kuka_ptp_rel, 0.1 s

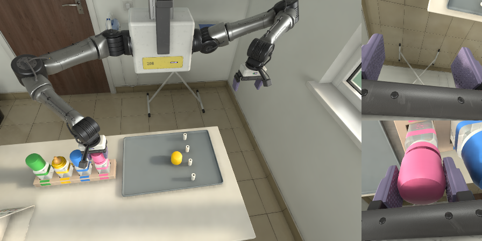R joints 97 57 -113 105 89 -72 48, 501 -323 161, 0 0 -100, -1 -100 0, 55. L joints -16 116 26 130 115 -81 47, 355 347 370, 0 0 -100, 0 -100 0, 94. Torso joints 340. Base. Camera 1008 -81 940, -64 14 -76, 15 99 5

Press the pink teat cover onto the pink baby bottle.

R: PTP_REL {A1 -0.44, A2 -0.12, A3 -0.07, A4 -0.13, A5 -0.30, A6 0.39, A7 0.08}
R: GRIP(45.0)
L: PTP_REL {A1 0.05, A2 -0.04, A3 -0.03, A4 -0.01, A5 -0.01, A6 -0.06, A7 -0.03}
